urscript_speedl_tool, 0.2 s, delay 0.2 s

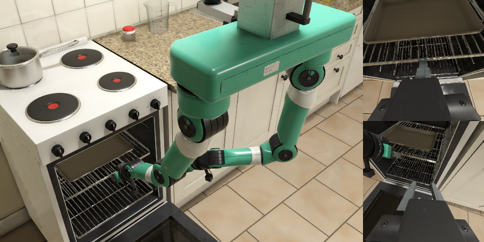R -39 1016 1075, -65 59 48, 59 0 81, 40. L -289 1091 1083, -48 70 52, 74 1 67, 0. Base. Camera 1643, 0 59 81, 100 0 0

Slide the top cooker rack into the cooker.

speedl(in_tool([0.000, 0.000, 0.000, 0.00, 0.00, 0.00]), a=5) # right
rq_move(129) # right
speedl(in_tool([0.002, -0.001, 0.001, 0.00, 0.00, 0.00]), a=5) # left
rq_move(255) # left
set_base([0.000, 0.000, 0.00])
